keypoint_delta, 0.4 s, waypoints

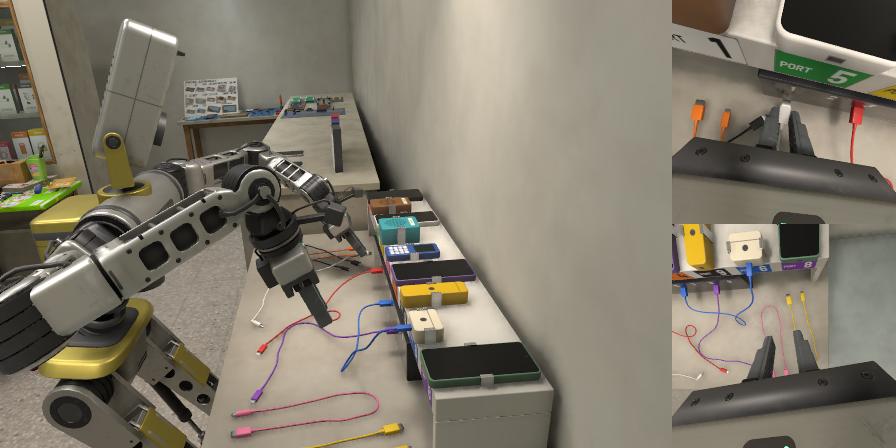R -45 376 610, 36 93 8, 21 0 -98, 27. L 35 550 1187, 54 84 3, 4 0 -100, 15. Base. Camera 610, -2 37 93, 100 6 0

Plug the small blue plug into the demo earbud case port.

R500500500 L503499500500500515502500486 B500500500
